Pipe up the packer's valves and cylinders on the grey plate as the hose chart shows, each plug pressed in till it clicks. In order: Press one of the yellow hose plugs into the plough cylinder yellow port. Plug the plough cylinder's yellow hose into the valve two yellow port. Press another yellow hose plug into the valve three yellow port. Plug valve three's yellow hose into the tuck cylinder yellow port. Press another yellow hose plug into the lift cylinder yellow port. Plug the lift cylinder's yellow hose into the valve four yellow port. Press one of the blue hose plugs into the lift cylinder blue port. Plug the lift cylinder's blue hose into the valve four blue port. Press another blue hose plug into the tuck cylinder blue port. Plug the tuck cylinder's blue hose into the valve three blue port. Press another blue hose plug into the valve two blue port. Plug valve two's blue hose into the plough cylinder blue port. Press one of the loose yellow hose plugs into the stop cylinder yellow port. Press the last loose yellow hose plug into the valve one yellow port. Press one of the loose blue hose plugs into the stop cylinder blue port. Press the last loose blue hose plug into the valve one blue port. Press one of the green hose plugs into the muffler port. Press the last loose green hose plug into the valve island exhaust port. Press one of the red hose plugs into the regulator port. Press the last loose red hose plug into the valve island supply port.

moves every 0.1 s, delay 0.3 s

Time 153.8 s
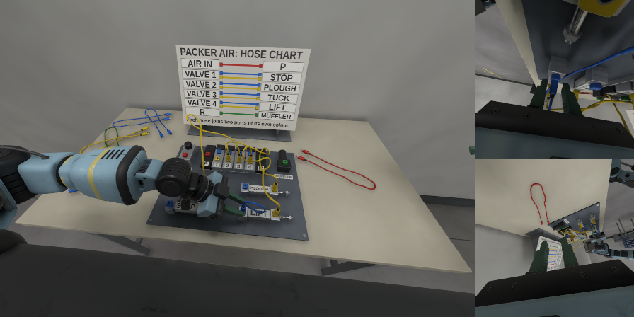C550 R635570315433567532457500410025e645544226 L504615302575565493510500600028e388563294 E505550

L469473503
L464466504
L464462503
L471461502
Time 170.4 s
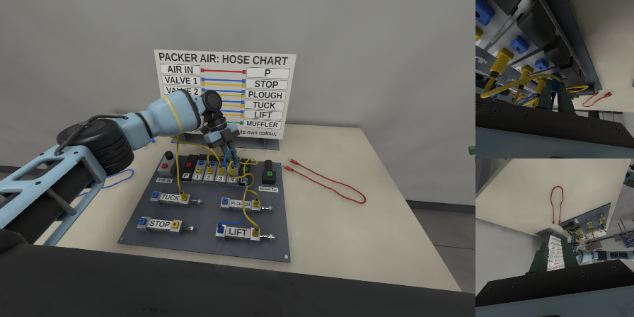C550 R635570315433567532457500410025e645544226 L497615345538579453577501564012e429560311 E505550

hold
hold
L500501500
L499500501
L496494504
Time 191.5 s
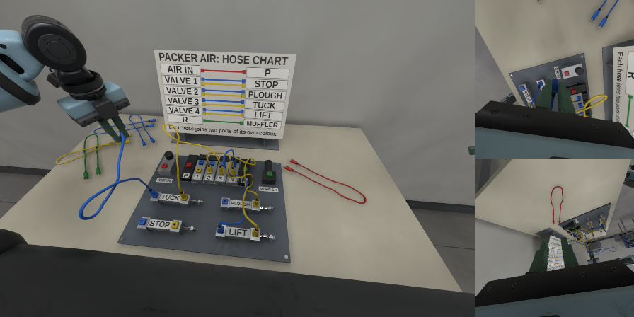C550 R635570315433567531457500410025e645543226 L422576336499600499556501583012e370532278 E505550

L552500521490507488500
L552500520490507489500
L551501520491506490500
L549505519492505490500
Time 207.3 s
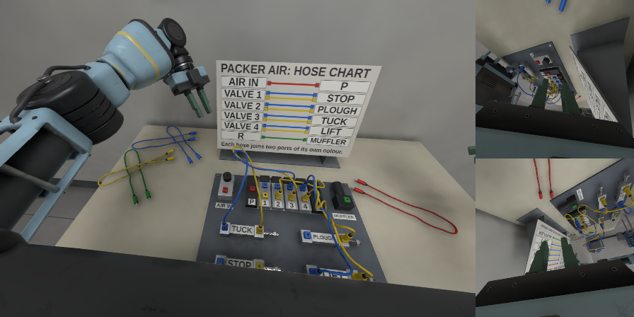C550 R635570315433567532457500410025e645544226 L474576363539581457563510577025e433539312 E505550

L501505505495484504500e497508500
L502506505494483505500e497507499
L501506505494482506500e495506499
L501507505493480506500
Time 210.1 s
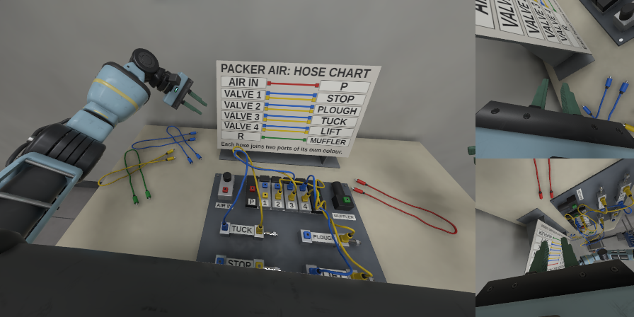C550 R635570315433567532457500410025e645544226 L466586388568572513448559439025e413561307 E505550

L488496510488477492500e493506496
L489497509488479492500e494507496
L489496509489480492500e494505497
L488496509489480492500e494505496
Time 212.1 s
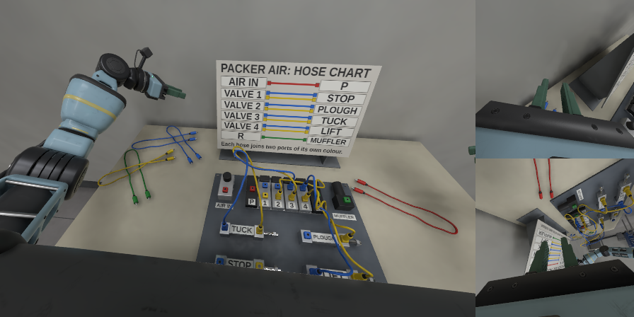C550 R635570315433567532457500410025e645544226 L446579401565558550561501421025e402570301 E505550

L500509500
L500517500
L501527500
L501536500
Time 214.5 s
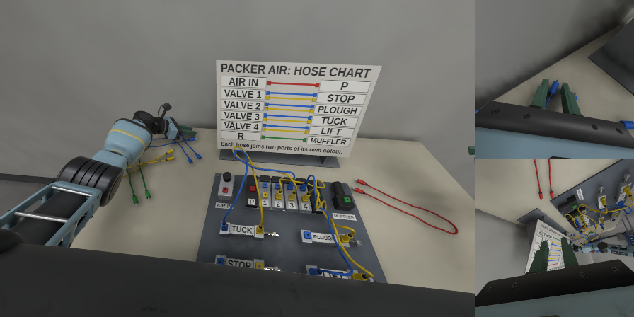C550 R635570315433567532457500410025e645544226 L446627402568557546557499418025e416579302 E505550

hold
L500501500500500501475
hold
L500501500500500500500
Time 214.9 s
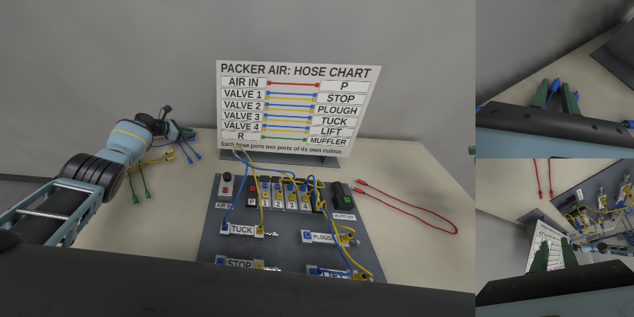C550 R635570315433567532457500410025e645544226 L446629402568557546557500418025e418577303 E505550

hold
hold
hold
L499491500
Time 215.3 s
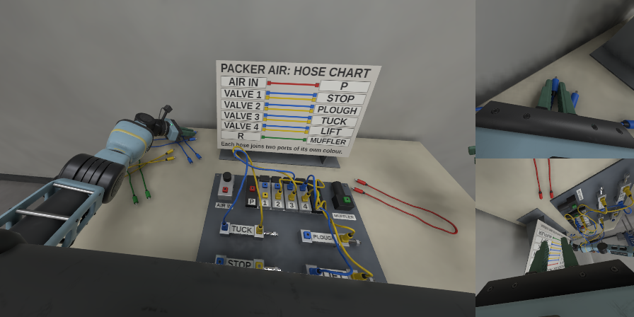C550 R635570315433567532457500410025e645544226 L446629402567557546557500418012e418578303 E505550

L498481498
L496469492499503501500
L494461485498506503500
L493457479497510506500e473490494
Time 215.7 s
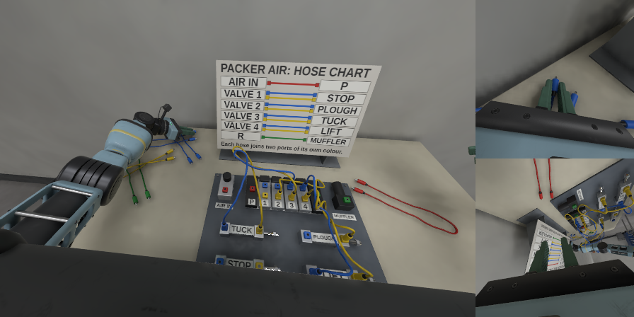C550 R635570315433567532457500410025e645544226 L445626402567558546557500418012e417579302 E505550

L493457476495513508500
L492459477494515510500
L491464479495516511500
L491466481496516511500
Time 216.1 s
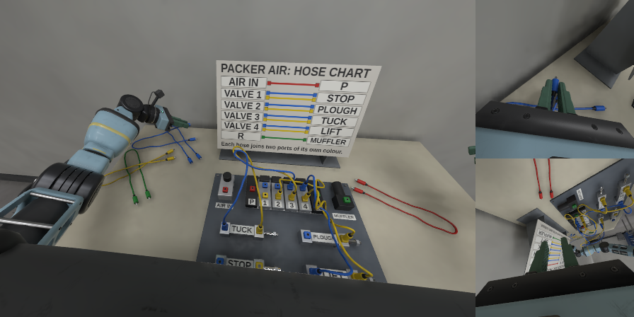C550 R635570315433567532457500410025e645544226 L442607394567565535545501411012e404578298 E505550

L491467482496516511500
L492469482497516511500
L492470484498516511500
L492471485499516511500
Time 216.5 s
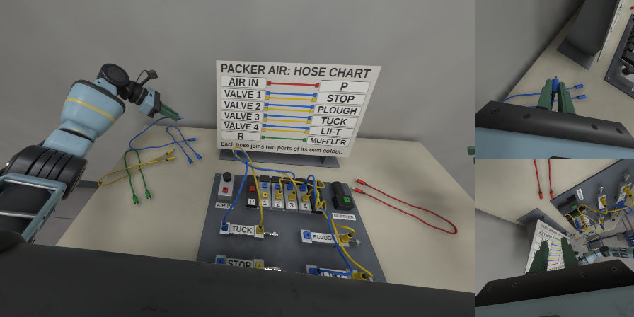C550 R635571315433567532457500410025e645544226 L439594386562577517526501404012e402569301 E505550

L492472486499516512500
L492473488500516512500
L493473489500516511500
L493473490501515512500e503472503
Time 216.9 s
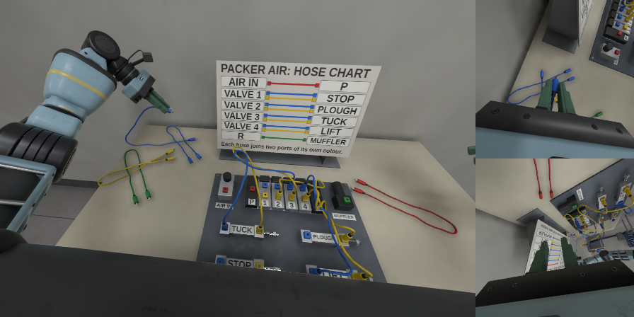C550 R635570315433567532457500410025e645544226 L435581379550586502502501400012e403558304 E505550

L494473491502515512500e499469500
L493473492503515511500e499471499
L494473493504515511500e500472499
L494473495504516511500e502471498
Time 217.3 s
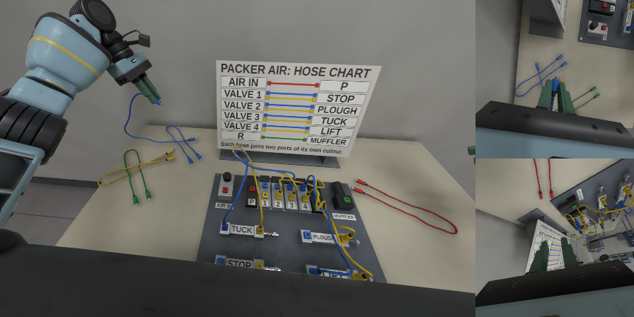C550 R635570315433567532457500409025e645544226 L432568374531595492476500403012e405543306 E505550

L495473496504516510500e502471496
L496473497505515510500e501474495
L496472497506515510500e499474493
Re500499499 L496473498507515509500e498474493
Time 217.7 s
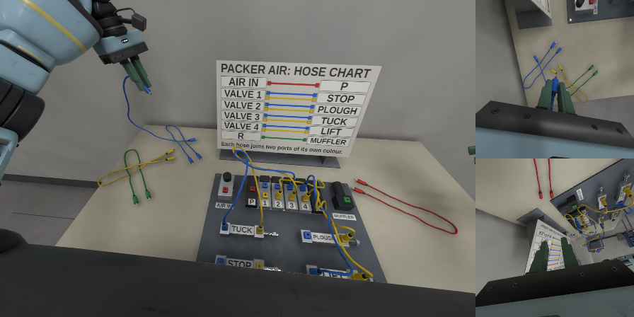C550 R635570315433567532457500410025e645544226 L429557372515599493456500410012e405533306 E505550

Re500500500 L497472499507515509500e498474491
L497473499508515509500e497475491
L497471500508515508500e497475489
L497471500509515507500e495479489
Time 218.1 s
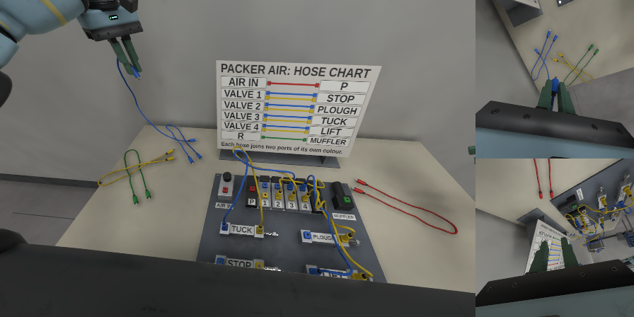C550 R635570315433567532457500410025e645544226 L427544371498600502434500424012e405519302 E505550

L498472500509516507500
L497471500510515507500
L497470500510515506500
L498470500510515505500
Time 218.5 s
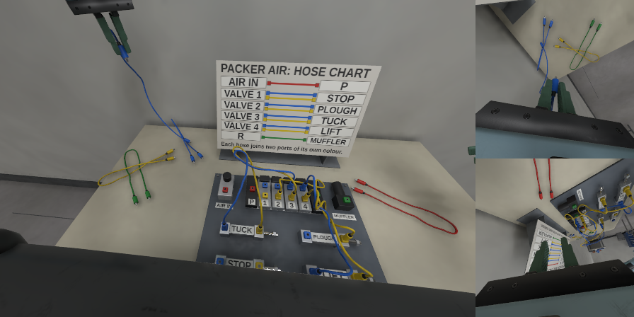C550 R635570315433567532457500409025e645544226 L426531370488598517418500442012e403510298 E505550

L500469500510515505500
L500468500511515504500
L500467500511516503500e490490487
L499466499512516503500
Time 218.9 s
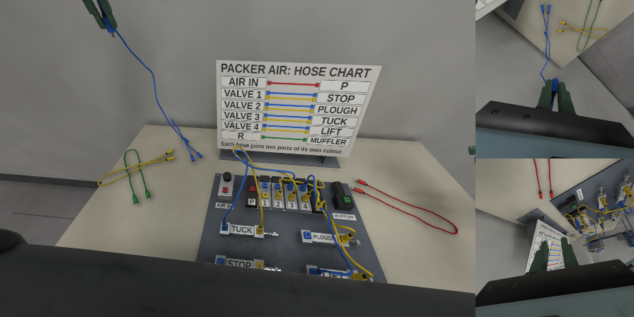C550 R635570315433567532457500409025e645544226 L425520370486594532408500460012e400506295 E505550

L499465499512515502500
L500464500512515501500
L500463500511515501500
L500460499511515500500
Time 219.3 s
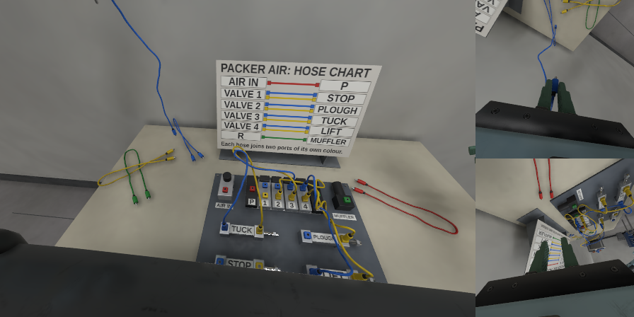C550 R635570315433567532457500410025e645544226 L425505370491586551401500483012e396502290 E505550

L501458499512515499500
L501459498511514499500
L501461498509512499500
L501467498507509499500
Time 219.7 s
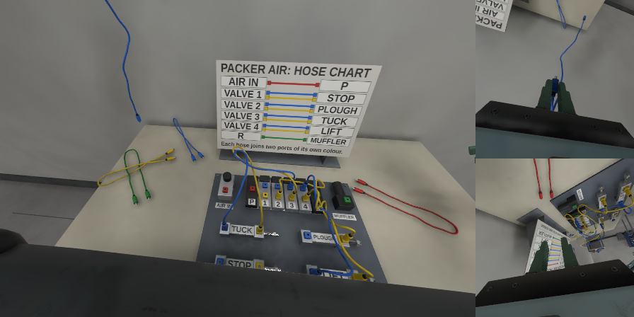C550 R635570315433567532457500410025e645544226 L425488370504576565400500506012e394500286 E505550

L501473498506507499500
L501480499504505499500
L500487499503503499500
L500494499
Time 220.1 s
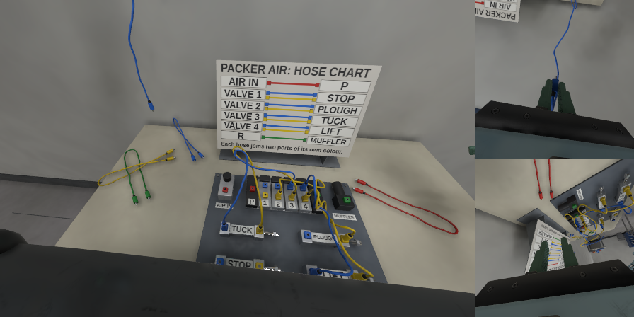C550 R635570315433567532457500410025e645544226 L425472369517567572403500523012e396495284 E505550

L500498500
hold
hold
hold
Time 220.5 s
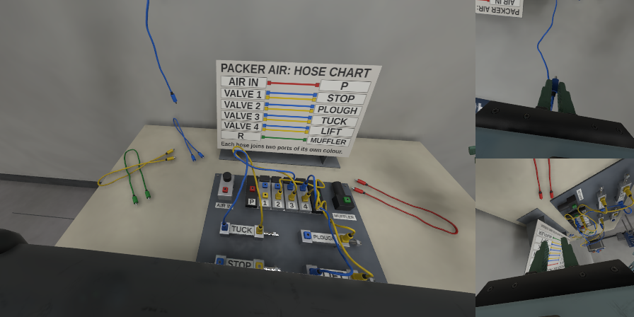C550 R635570315433567532457500410025e645544226 L426467368521564574404500527012e398493284 E505550

hold
hold
hold
hold
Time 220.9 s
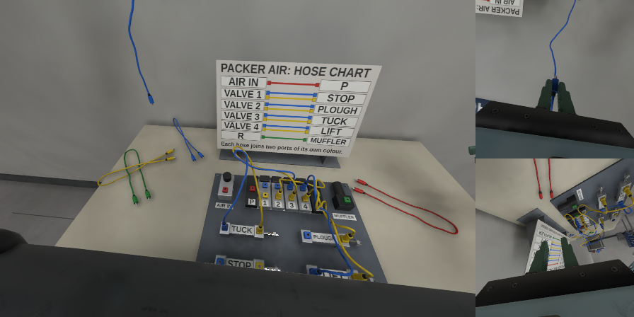C550 R635570315433567532457500410025e645544226 L426467369521564574404500527012e398493284 E505550

hold
hold
hold
hold
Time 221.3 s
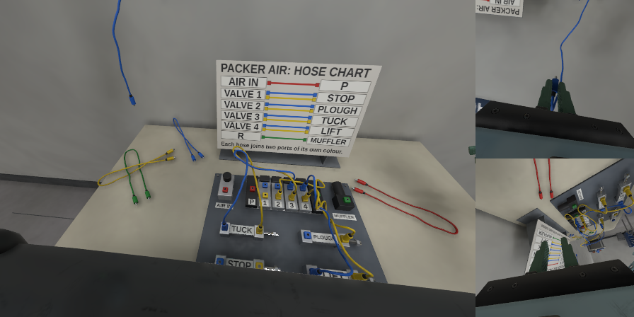C550 R635570315433567532457500410025e645544226 L426467369521564574404500527012e398493284 E505550

hold
hold
hold
hold
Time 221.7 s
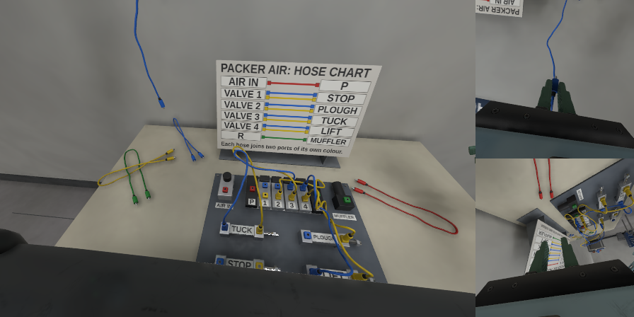C550 R635570315433567532457500410025e645544226 L426467369521564574404500527012e398493284 E505550

hold
hold
hold
hold
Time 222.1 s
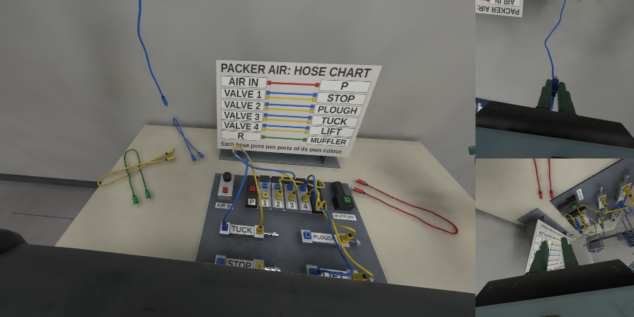C550 R635570315433567532457500410025e645544226 L426467369521564574404500527012e398493284 E505550

hold
hold
hold
hold
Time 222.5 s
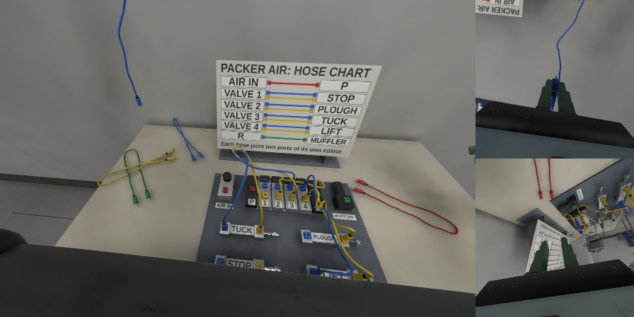C550 R635570315433567532457500410025e645544226 L426467369521564574404500527012e398493284 E505550

hold
hold
hold
hold
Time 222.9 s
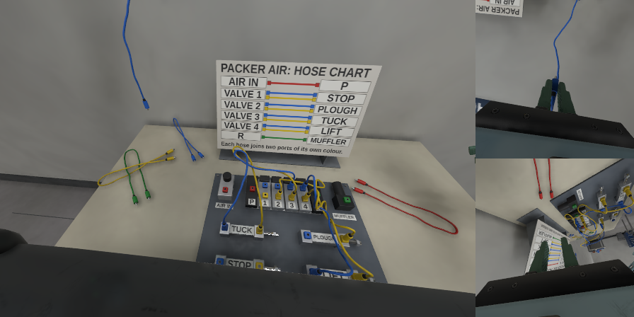C550 R635570315433567532457500410025e645544226 L426467369521564574404500527012e398493284 E505550

hold
hold
hold
hold
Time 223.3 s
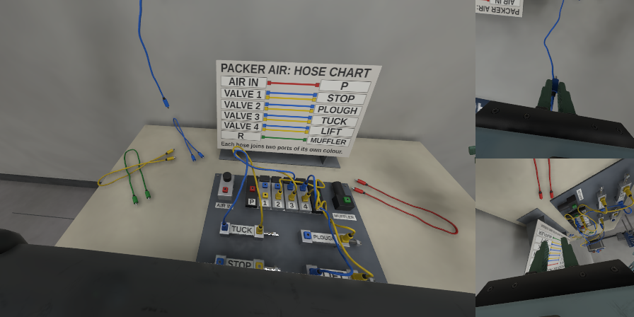C550 R635570315433567532457500410025e645544226 L426467369521564574404500527012e398493284 E505550

hold
hold
hold
hold
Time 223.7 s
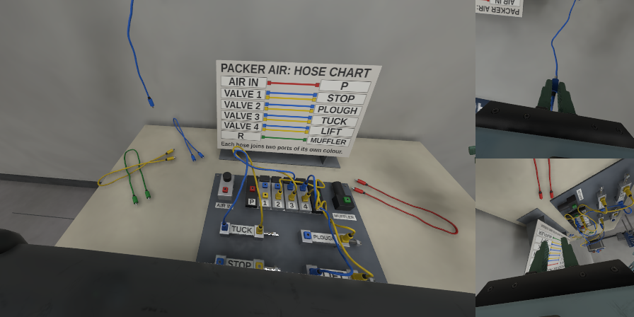C550 R635570315433567532457500410025e645544226 L426467369521564574404500527012e398493284 E505550

hold
hold
hold
hold
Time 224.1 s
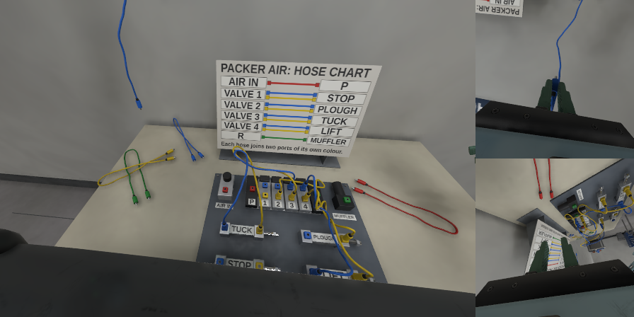C550 R635570315433567532457500410025e645544226 L426467369521564574404500527012e398493284 E505550

hold
hold
hold
hold
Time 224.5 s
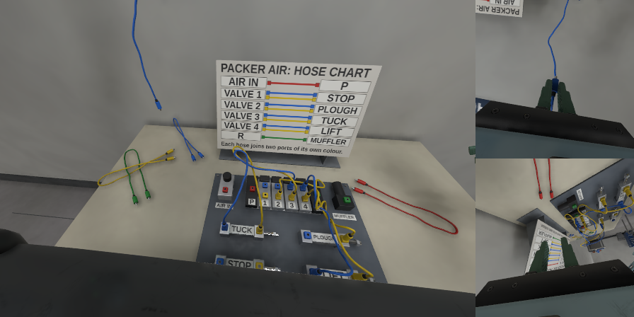C550 R635570315433567532457500410025e645544226 L426467369521564574404500527012e398493284 E505550

hold
hold
hold
hold
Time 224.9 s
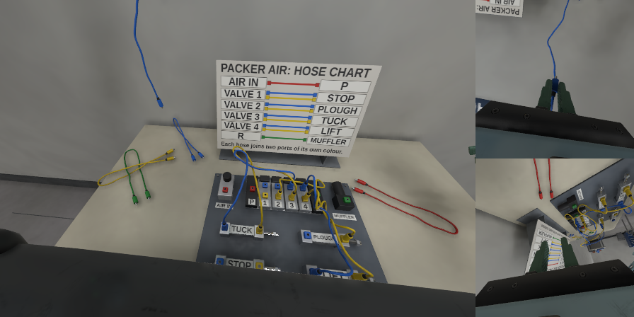C550 R635570315433567532457500410025e645544226 L426467369521564574404500527012e398493284 E505550

hold
hold
hold
hold
